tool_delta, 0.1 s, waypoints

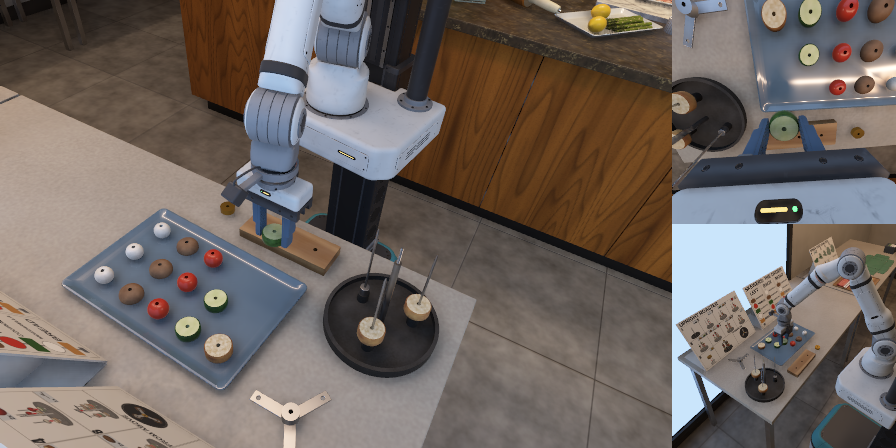R -48 562 544, 0 100 0, -88 0 48, 41. Base. Camera 708, 7 70 71, 99 -10 0

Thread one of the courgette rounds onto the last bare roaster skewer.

R478438440500500502496 B500500500
